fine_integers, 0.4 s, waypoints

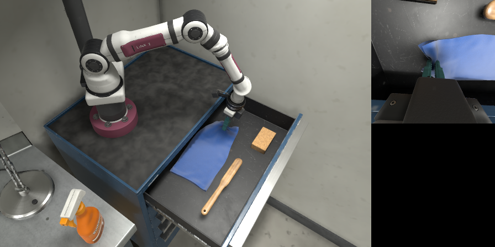R 432 -34 56, -9 8 -99, -71 -71 1, 8. Camera 145 -693 920, 11 63 -77, 99 -17 1
43161,-3383,5561,-28638,11836,1817,759

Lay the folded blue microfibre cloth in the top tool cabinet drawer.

46759,-4396,4324,-28582,11799,1696,499
